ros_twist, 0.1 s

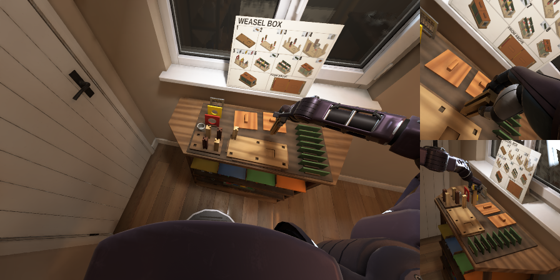R 531 -278 223, 0 0 -100, 98 -17 0, 19, tips 13 24 104, 20 55 106, 5 55 106, -8 35 50, -18 34 45. Base. Head 3 58. Camera 119 0 721, 52 3 -85, 5 -100 0

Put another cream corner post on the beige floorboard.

twist: {linear: {x: -0.032, y: -0.209, z: -0.043}, angular: {x: 0.00, y: 0.00, z: 0.00}}
gripper: {position: 0.004}
thumb: {thumb_x: 0.000, thumb_y: 0.000, thumb_z: 0.000}
index: {index_x: 0.000, index_y: 0.000, index_z: 0.000}
middle: {middle_x: 0.000, middle_y: 0.000, middle_z: 0.000}
ring: {ring_x: 0.000, ring_y: 0.000, ring_z: 0.000}
little: {little_x: 0.000, little_y: 0.000, little_z: 0.000}
cmd_vel: {linear: {x: 0.000, y: 0.000}, angular: {z: 0.00}}
head: {pan: 0.00, tilt: 0.00}
